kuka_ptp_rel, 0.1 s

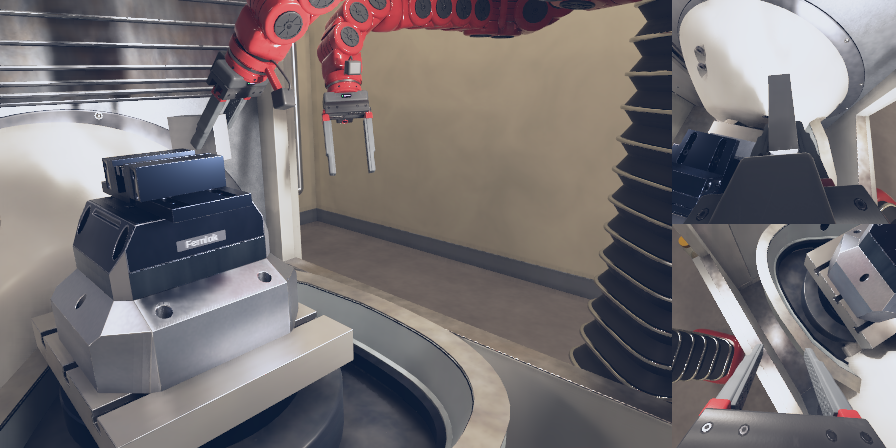R joints 8 31 -22 -1 25 -25 113, 618 193 283, -8 41 -91, 99 15 -2, 60. L joints 18 33 3 -5 38 -20 -67, 841 303 353, 57 -34 -74, -49 -87 3, 30. Torso joints 855. Camera 608 1045 432, 5 -96 -29, -100 -4 -3

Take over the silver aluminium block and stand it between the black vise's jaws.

L: PTP_REL {A1 -0.44, A2 -0.04, A3 -0.05, A4 0.53, A5 -2.90, A6 0.25, A7 5.54}
L: GRIP(0.4)
